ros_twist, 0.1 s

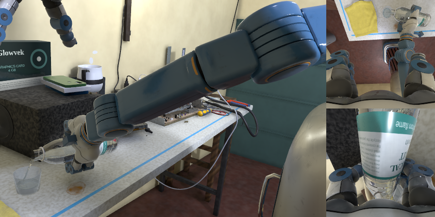R 647 111 74, 76 -20 -62, -59 19 -79, 49, tips 0 -35 115, 14 36 117, -16 36 117. L 561 263 350, 0 0 -100, 0 -100 0, 115, tips 0 72 116, 15 -71 117, -15 -71 117. Camera 136 541 377, 50 -82 -27, -84 -54 8

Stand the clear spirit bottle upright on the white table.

right_twist: {linear: {x: 0.000, y: 0.003, z: 0.012}, angular: {x: 0.47, y: -0.11, z: 0.00}}
right_gripper: {position: 0.034}
right_thumb: {thumb_x: 0.000, thumb_y: 0.000, thumb_z: 0.000}
right_index: {index_x: 0.000, index_y: 0.000, index_z: 0.000}
right_middle: {middle_x: 0.000, middle_y: 0.000, middle_z: 0.000}
left_twist: {linear: {x: 0.000, y: 0.000, z: 0.000}, angular: {x: 0.00, y: 0.00, z: 0.00}}
left_gripper: {position: 0.115}
left_thumb: {thumb_x: 0.000, thumb_y: 0.000, thumb_z: 0.000}
left_index: {index_x: 0.000, index_y: 0.000, index_z: 0.000}
left_middle: {middle_x: 0.000, middle_y: 0.000, middle_z: 0.000}
